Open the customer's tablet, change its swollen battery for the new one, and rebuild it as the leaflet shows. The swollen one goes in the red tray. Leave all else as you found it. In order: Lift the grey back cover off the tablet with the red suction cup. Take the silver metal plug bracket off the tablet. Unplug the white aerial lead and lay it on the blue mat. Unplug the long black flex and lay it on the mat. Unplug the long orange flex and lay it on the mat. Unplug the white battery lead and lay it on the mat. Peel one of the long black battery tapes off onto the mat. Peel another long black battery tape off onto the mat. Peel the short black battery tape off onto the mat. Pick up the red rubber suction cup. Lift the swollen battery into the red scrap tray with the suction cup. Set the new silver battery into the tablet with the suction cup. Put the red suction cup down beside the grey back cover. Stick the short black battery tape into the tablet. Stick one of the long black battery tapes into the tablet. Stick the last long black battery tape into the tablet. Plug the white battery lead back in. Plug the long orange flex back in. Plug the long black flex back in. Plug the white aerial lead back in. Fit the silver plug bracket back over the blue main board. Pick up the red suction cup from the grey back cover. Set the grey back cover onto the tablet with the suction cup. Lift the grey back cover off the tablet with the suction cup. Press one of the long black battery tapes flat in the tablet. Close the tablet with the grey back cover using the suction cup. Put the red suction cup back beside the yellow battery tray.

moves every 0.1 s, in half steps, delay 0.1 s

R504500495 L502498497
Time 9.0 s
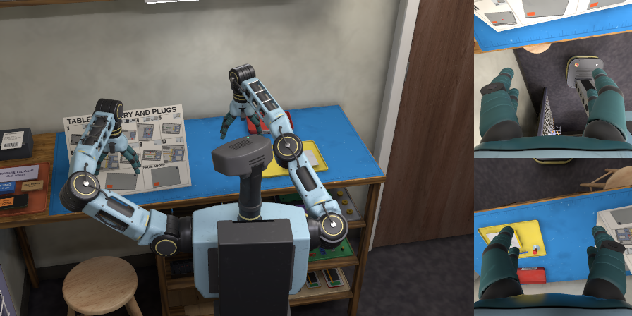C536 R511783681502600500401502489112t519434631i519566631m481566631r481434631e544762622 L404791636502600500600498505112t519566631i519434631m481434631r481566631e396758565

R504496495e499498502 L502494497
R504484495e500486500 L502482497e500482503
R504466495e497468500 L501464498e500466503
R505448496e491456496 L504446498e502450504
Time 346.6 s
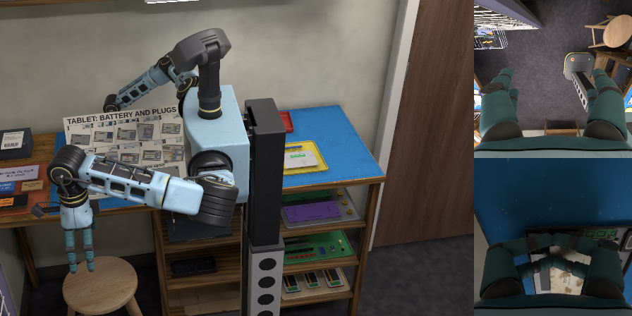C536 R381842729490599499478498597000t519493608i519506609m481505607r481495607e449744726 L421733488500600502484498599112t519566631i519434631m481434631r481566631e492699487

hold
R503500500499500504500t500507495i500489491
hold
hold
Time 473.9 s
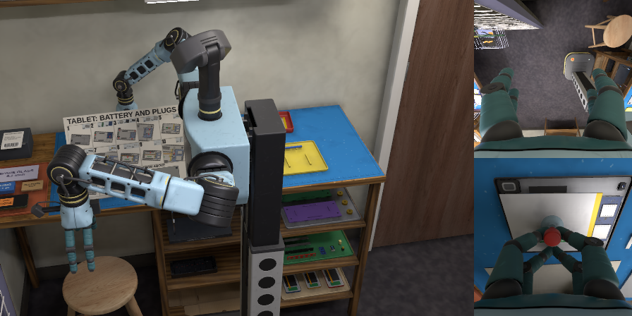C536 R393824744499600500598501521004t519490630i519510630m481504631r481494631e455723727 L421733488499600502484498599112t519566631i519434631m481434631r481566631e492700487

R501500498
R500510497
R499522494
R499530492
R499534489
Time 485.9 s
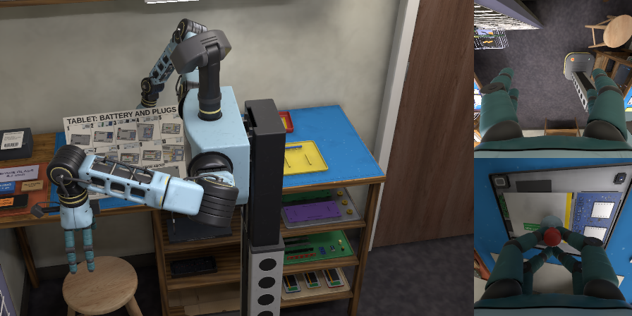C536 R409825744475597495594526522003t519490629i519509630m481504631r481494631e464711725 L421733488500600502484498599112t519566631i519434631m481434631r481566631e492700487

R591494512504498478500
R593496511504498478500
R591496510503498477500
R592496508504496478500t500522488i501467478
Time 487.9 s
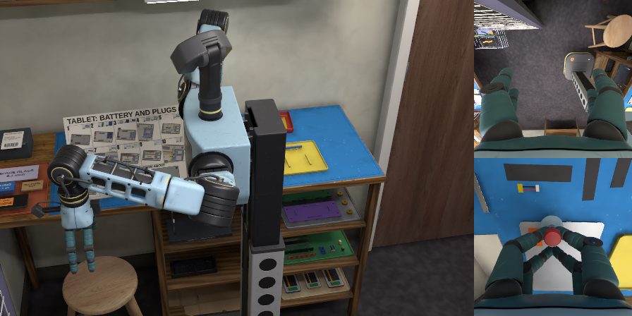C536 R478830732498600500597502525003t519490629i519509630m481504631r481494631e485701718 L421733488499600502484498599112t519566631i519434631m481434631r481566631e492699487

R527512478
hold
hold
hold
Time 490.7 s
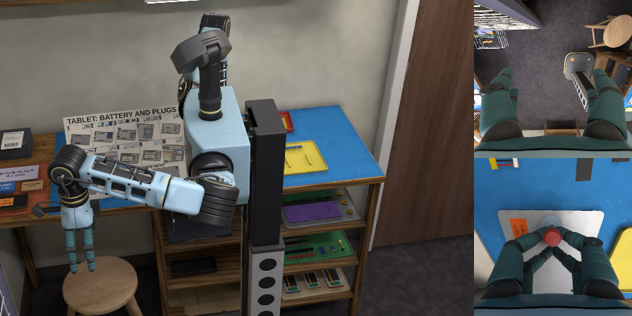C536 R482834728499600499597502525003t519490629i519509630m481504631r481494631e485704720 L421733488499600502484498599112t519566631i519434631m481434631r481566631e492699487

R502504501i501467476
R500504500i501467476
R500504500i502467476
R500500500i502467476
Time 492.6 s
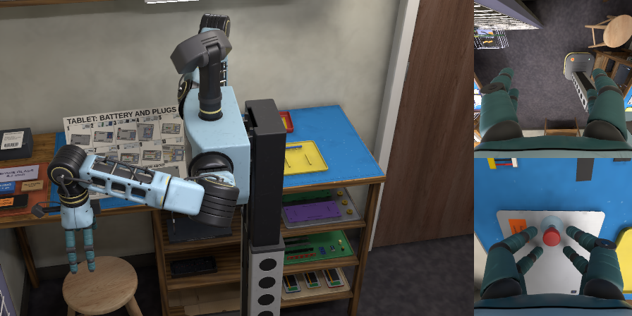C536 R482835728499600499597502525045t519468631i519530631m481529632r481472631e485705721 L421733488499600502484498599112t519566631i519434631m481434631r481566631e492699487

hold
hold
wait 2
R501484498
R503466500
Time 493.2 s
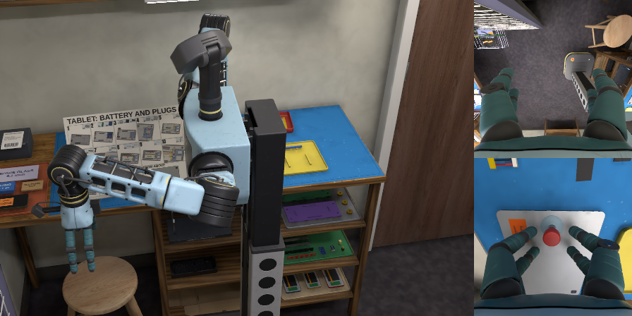C536 R482835728499600499597502525046t519469631i519531631m481531632r481469631e485704720 L421733488499600502484498599112t519566631i519434631m481434631r481566631e492699487

R505452504
R505446509
R511454521
R519464535
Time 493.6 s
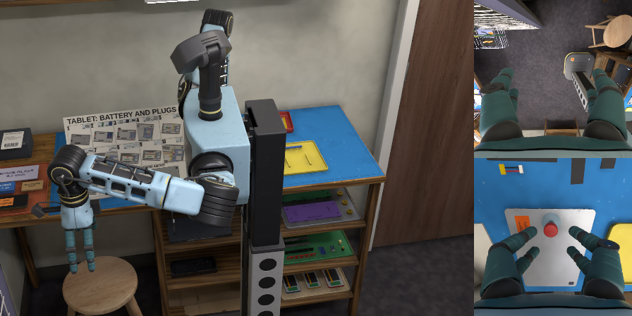C536 R483826730499600500597501525046t519469631i519531631m481531632r481469631e488697715 L421733487499600502484498599112t519566631i519434631m481434631r481566631e492699487

R524476544
R526482548
R526488545
R522490540
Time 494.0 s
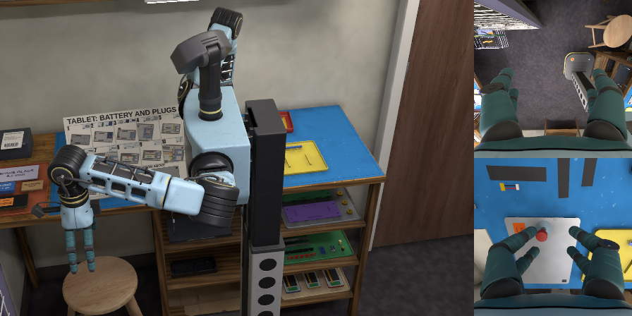C536 R487823737498600499597502525046t519469631i519531631m481531632r481469631e496697712 L421733488499600502484498599112t519566631i519434631m481434631r481566631e492699487

R515494527
hold
hold
hold
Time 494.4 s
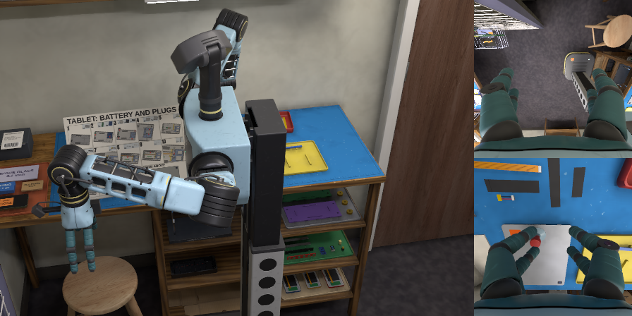C536 R489822740498600499597502525046t519469631i519531631m481531632r481469631e498698711 L421733488499600502484498599112t519566631i519434631m481434631r481566631e492699487

hold
R512510514498500499500
R524520531497500498500e504528518
R531528544496498499500e510540523
R534530551496498499500e513546523
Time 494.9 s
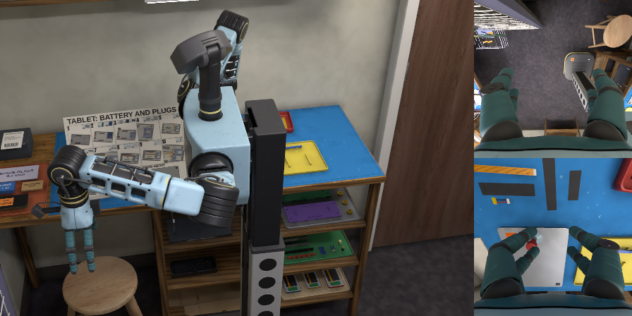C536 R492825745499600497597502526046t519469631i519531631m481531632r481469631e499702713 L421733487499600502484498599112t519566631i519434631m481434631r481566631e492699487

R534530551494498498500e517550521
R532530547
R523520533497500498500
R512510517
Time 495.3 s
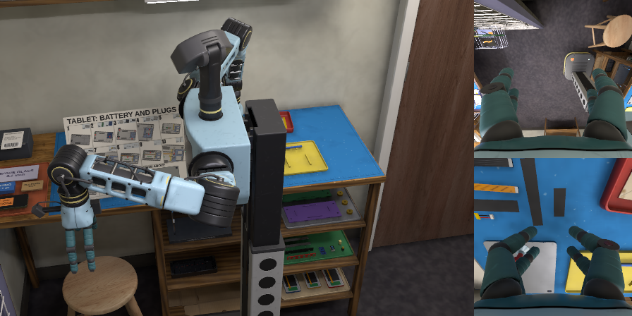C536 R497830751500600494597502526046t519469631i519531631m481531632r481469631e502710716 L422733488499600502484498599112t519566631i519434631m481434631r481566631e492699487

hold
hold
R500500500
hold
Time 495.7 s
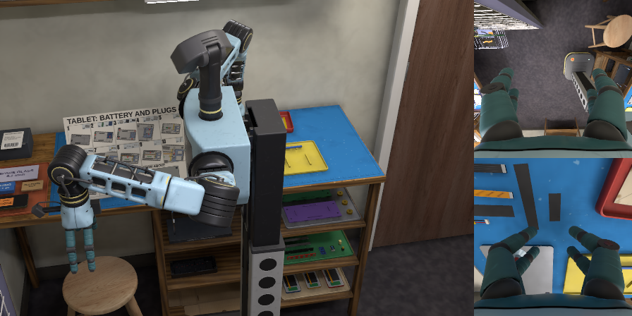C536 R497830752500600494597501526046t519469631i519531631m481531632r481469631e502710716 L421733488499600502484498599112t519566631i519434631m481434631r481566631e492699487

Rt500498501i500502501m500502500r500498500
Rt500490502i500510502m500510502r500489502
Rt500477502i500522502m500523502r500477502
Rt500472500i500530500m500530500r500470500
Rt500476498i500526498m500526498r500474498
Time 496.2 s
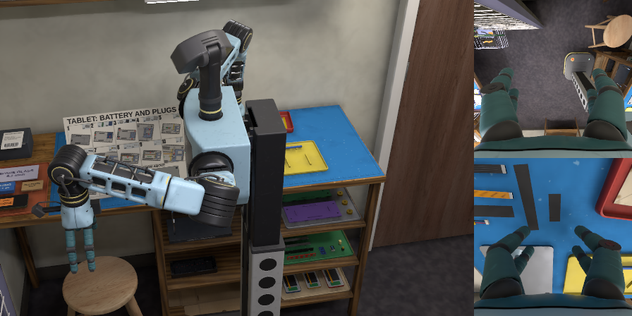C536 R497830752500600494597501526095t519444633i519555633m481555634r481445633e502710716 L421733488499600502484498599112t519566631i519434631m481434631r481566631e492699487

Rm500516497
hold
hold
Rt500499500
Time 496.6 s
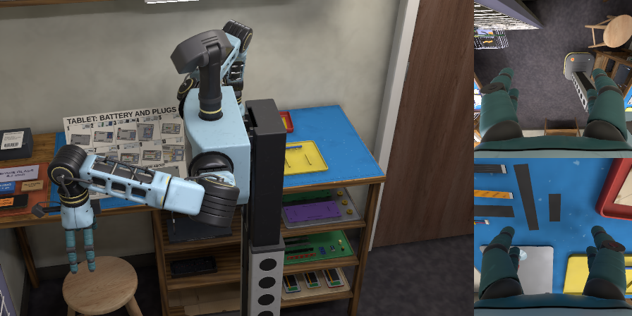C536 R497830752500600494597501526112t519434631i519566631m481566631r481434631e502710716 L421733488499600502484498599112t519566631i519434631m481434631r481566631e492699487

R501502498t500511500i500488500m500489500r500511500
R502510501i500488500m500488500r500512500
R502518501t500510499i500489499m500489499r500511499
R502526504t500510499i500490499m500490499r500510499
R502530504t500511498i500489498m500489499r500510499
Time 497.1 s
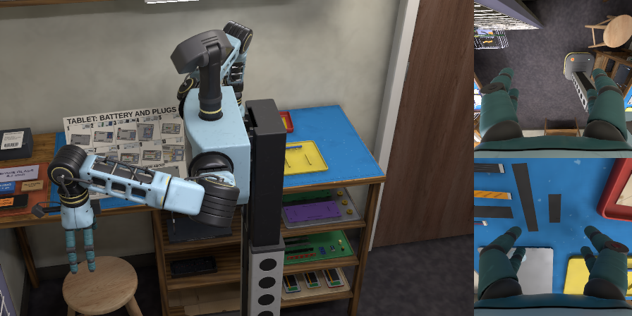C536 R498833752500600494597501526088t519448631i519552631m481552631r481447631e502712717 L421733488499600502484498599112t519566631i519434631m481434631r481566631e492699487

R502534504t500512492i500488492m500488493r500512494
R503534502500498500500t500515485i500486486m500487487r500513488
R503532502t500516484i500484484m500483483r500517483
R503528502t500512487i500487486m500486485r500514485
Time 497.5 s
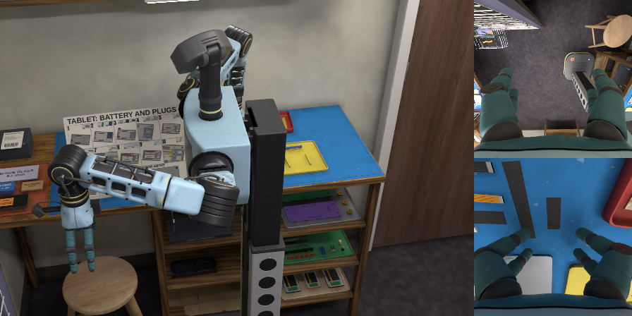C536 R498838753500600494596502526052t519467618i519535620m481536620r481464621e502717719 L421733488499600502484498599112t519566631i519434631m481434631r481566631e492699487

R502522501t500509492i500490490m500490490r500511489
R502516501t500508496i500491494m500491494r500508493
Rt500509498i500491497m500492497r500508496
Ri500490499m500491498r500509498
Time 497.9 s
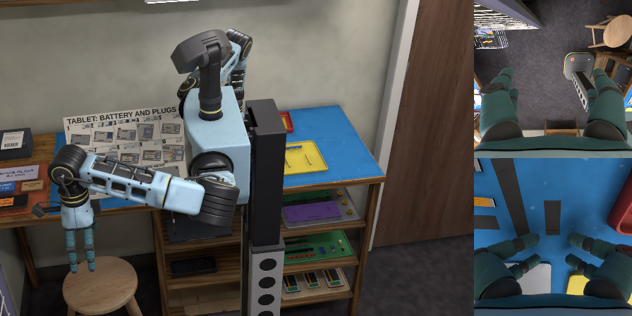C536 R498841753500600494596502527028t519479610i519523610m481523610r481476610e502720720 L421733488499600502484498599112t519566631i519434631m481434631r481566631e492699487

Rt500506499i500494499r500506499
Ri500495499m500494499r500505499
Rt500502499i500497498m500497498r500503498
Rt500505497i500492495m500493495r500507495
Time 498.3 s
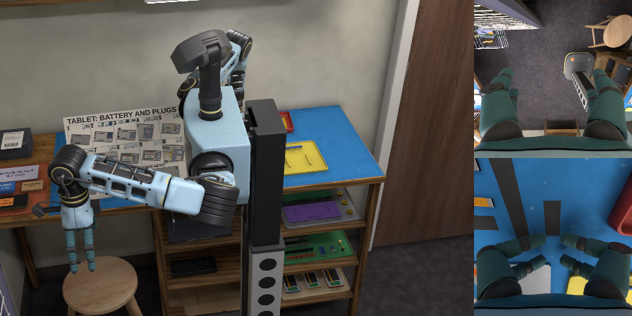C536 R498841753500600494596501527015t519484609i519516609m481516609r481483609e502720720 L421733488499600502484498599112t519566631i519434631m481434631r481566631e492699487

Rt500501499i500498499m500498499r500502499
Rt500503499i500496498m500495498r500505498
Rt500498502i500503503m500502503r500499503
hold
R501502498
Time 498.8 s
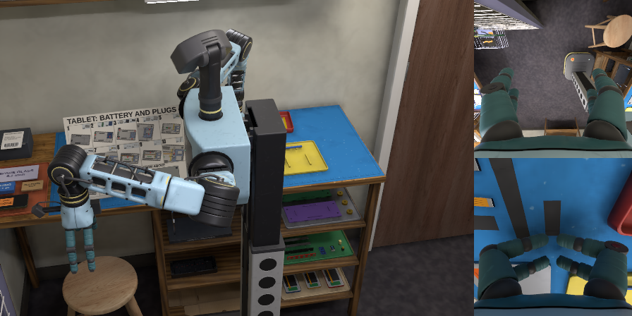C536 R498841753500600494596501527012t519485609i519514609m481514609r481486608e502720720 L421733488499600502484498599112t519566631i519434631m481434631r481566631e492699487

hold
R501504498m500501500
R500504500r500499500
R498504499
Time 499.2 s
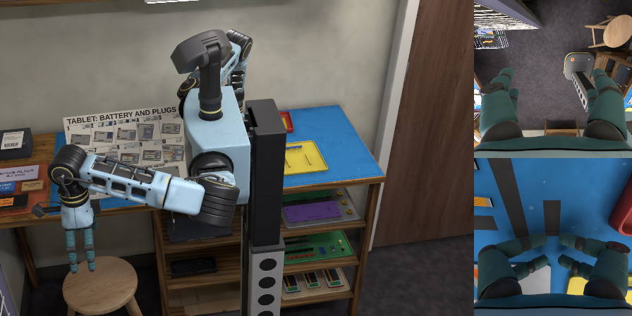C536 R498842753500600494596502527014t519485609i519515609m481515609r481485609e502721720 L421733488499600502484498599112t519566631i519434631m481434631r481566631e492699487

R498504499
hold
R501504498
R501504498
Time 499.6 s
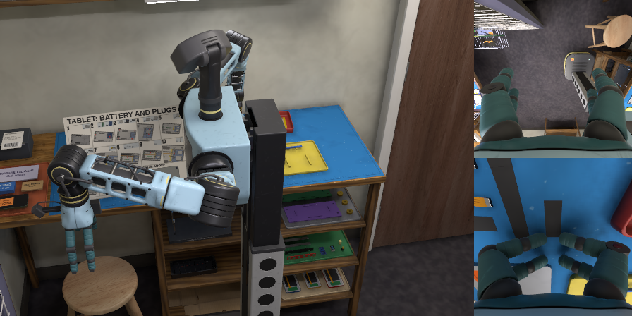C536 R498843753500600494596501527014t519485609i519515609m481515609r481485609e502721720 L421733488499600502484498599112t519566631i519434631m481434631r481566631e492699487

R501504498
R501504498
R500504500
R500504500
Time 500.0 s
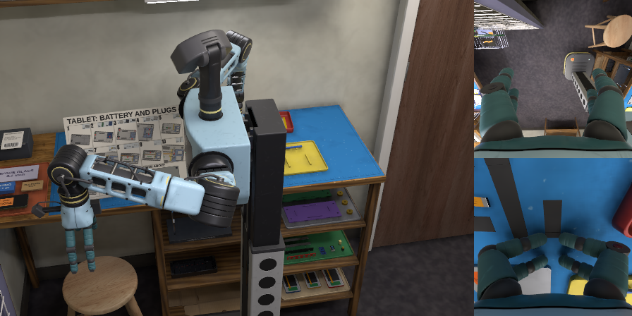C536 R498843753500600494596501527013t519485609i519515609m481515609r481485609e502722720 L421733488499600502484498599112t519566631i519434631m481434631r481566631e492699487

R500500500
hold
hold
Rt500499500
Ri500501500
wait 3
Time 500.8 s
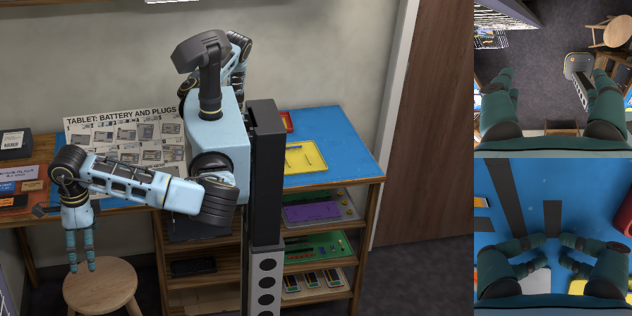C536 R498844753500600494596501527015t519484609i519516609m481515609r481485609e502722720 L421733487499600502484498599112t519566631i519434631m481434631r481566631e492699487

hold
R500502500
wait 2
Rt500500501
Ri500500501
hold
Rt500500501
hold
Ri500499500
hold
Rt500505500i500495500m500495500r500505500
Ri500495500
Rt500505500i500495500m500495500r500505500
Rt500500499i500500499m500495500r500505500
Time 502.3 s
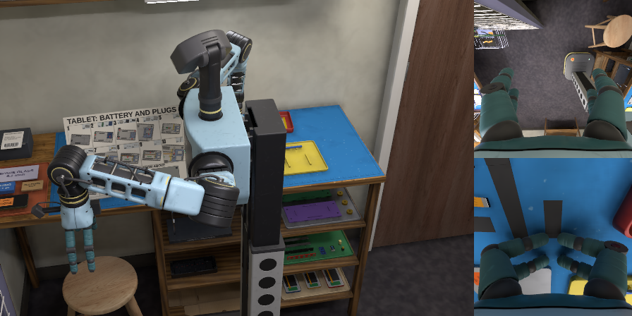C536 R498843753500600495596501527009t519488610i519513609m481512609r481488609e502722720 L421733487499600502484498599112t519566631i519434631m481434631r481566631e492699487

Rt500500499i500500499m500495500r500505500
Rm500495500r500505500
Rt500501500i500499500m500500499r500500499
R500500500t500502499i500496498m500498498r500502498
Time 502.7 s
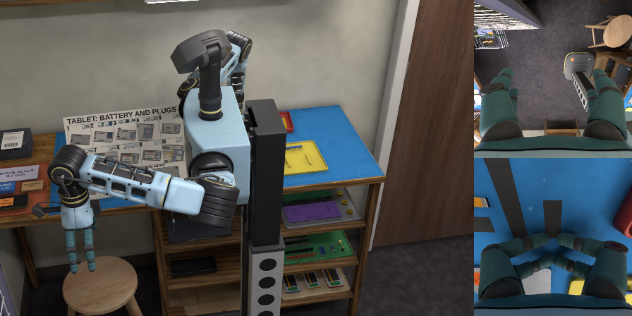C536 R498844753500600494596501527009t519488609i519513609m481507608r481493608e502722721 L421733488499600502484498599112t519566631i519434631m481434631r481566631e492699487

Rt500504498i500494497m500496496r500504496
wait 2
R500494500t500505497i500493496m500496497r500504497
R500490500i500491495m500494496r500506496
R500484500t500506496i500490494
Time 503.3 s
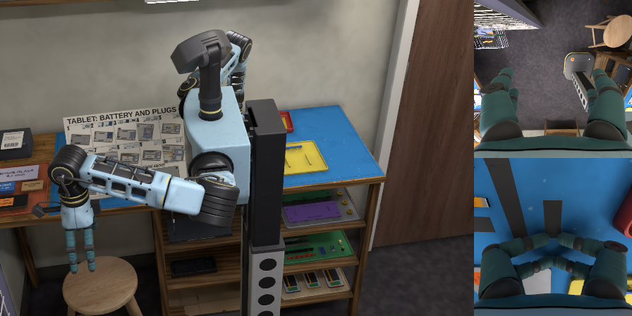C536 R498843753500600494596501527008t519488609i519513609m481506607r481494607e502722720 L421733488499600502484498599112t519566631i519434631m481434631r481566631e492699487

R500480500m500494496
R500476500t500507495i500490493r500507496
R501474498
R500474497
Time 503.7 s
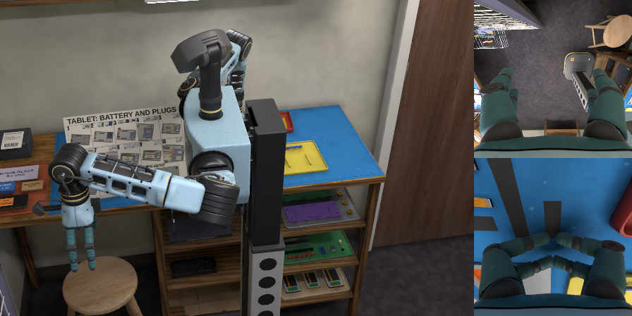C536 R498841754500600494596501527003t519490609i519510609m481506608r481495608e502719720 L421732488499600502484498599112t519566631i519434631m481434631r481566631e492699487

R501480496m500493495r500507495
R501482498t500503499i500496498m500492495
R502502501
Rr500508495
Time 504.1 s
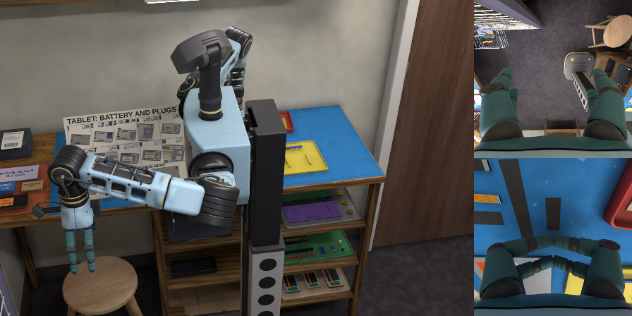C536 R498838753500600494596501527000t519494606i519506606m481506608r481495608e502717719 L421733488499600502484498599112t519566631i519434631m481434631r481566631e492699487

R500508500m500492495
hold
Ri500495497m500491494
hold
R500504500t500501499i500497498m500494495r500506495
R498510499t500497501i500503501m500501498r500499498
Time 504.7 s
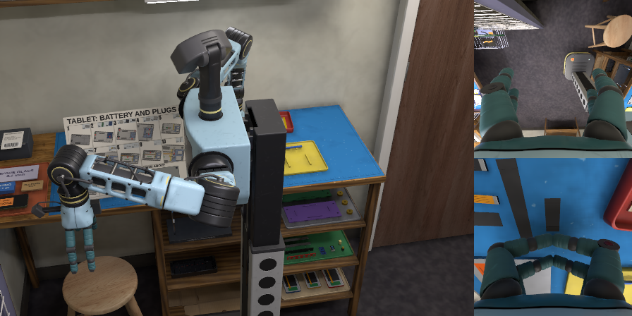C536 R498839753500600494596501527000t519494607i519505606m481505608r481495609e502718719 L421733488499600502484498599112t519566631i519434631m481434631r481566631e492699487

R498514499t500492502i500509502m500508500r500492500
R498516499t500492502i500509503m500509501r500491501
R501512498i500507502
R500508497
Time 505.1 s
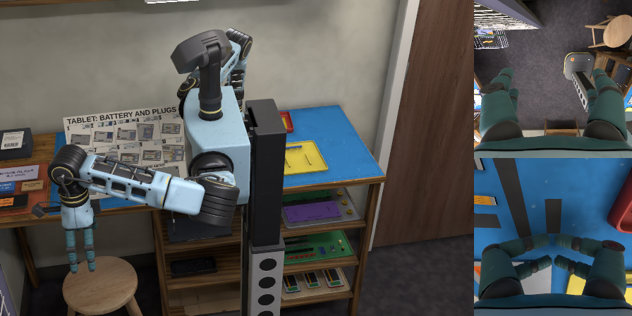C536 R498841753500600494596502527010t519486609i519513608m481512609r481488609e502720720 L421733488499600502484498599112t519566631i519434631m481434631r481566631e492699487

Rm500502500r500498500
hold
R500500500
hold
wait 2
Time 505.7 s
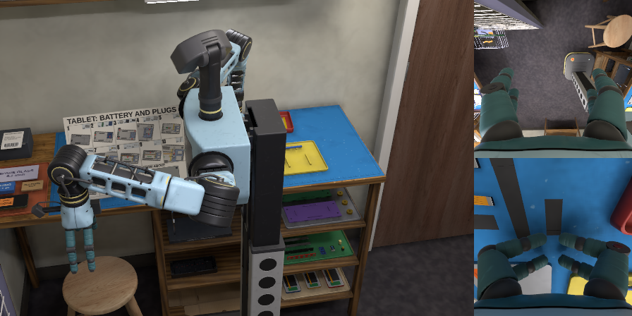C536 R498842753500600494596501527014t519485609i519515609m481515609r481485609e502720720 L421733488499600502484498599112t519566631i519434631m481434631r481566631e492699487

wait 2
R501502498
R503504500
R502504501
R502504501
R500504500
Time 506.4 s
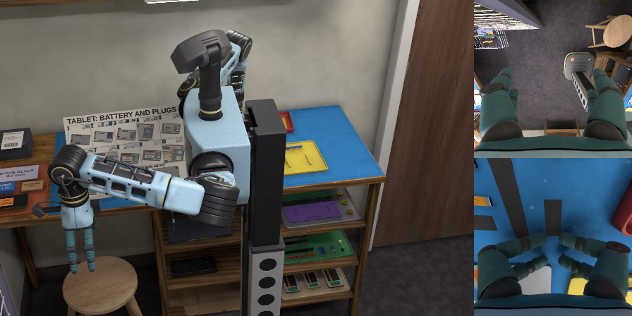C536 R498843753500600494596502527014t519485609i519515609m481515609r481485609e502721720 L421733488499600502484498599112t519566631i519434631m481434631r481566631e492699487

R500504500
R500504500
R502504501
R502504501
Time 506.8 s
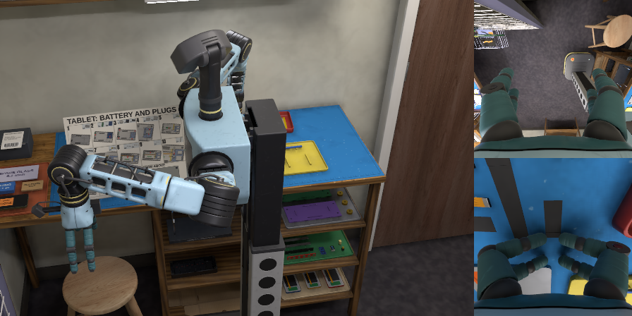C536 R498843753500600494596501527014t519485609i519515609m481515609r481485609e502722721 L421733488499600502484498599112t519566631i519434631m481434631r481566631e492699487

R502504501
R500500500
hold
hold
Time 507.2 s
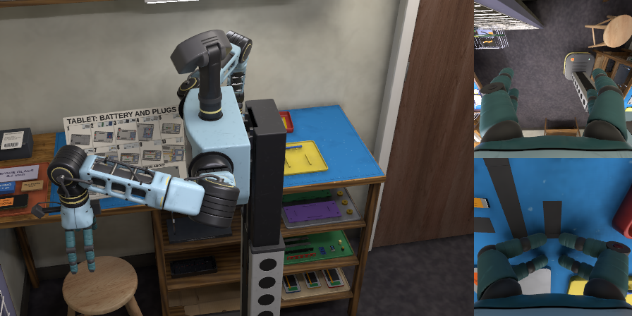C536 R498844753500600494596501527014t519485609i519515609m481515609r481485609e502722721 L421733487499600502484498599112t519566631i519434631m481434631r481566631e492699487

hold
hold
hold
Rt500499501
hold
R501502498
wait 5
Rt500505500i500495500m500495500r500505500
hold
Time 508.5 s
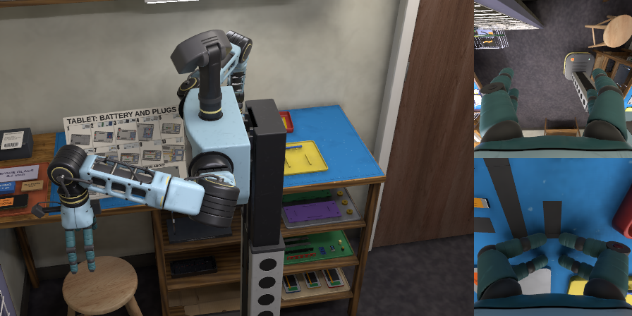C536 R498844753500600495596502527012t519486609i519514609m481514609r481486609e502722720 L421733488499600502484498599112t519566631i519434631m481434631r481566631e492699487

Rt500505500i500495500m500495500r500505500
R500502500t500499500i500500499m500495500r500505500
Rt500500499i500500499m500495500r500505500
Rm500495500r500505500
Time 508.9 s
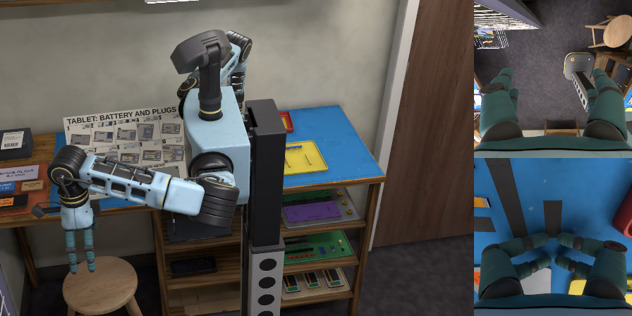C536 R498843753500600495596501527009t519487609i519513609m481509609r481491609e502722721 L421733487499600502484498599112t519566631i519434631m481434631r481566631e492699487

Ri500499499m500500499r500500499
Rt500503499i500496498m500498497r500502497
Rt500504498i500494497m500496496r500504496
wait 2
Rt500505497i500491495m500495496r500505496
Rt500506497m500494496r500506496
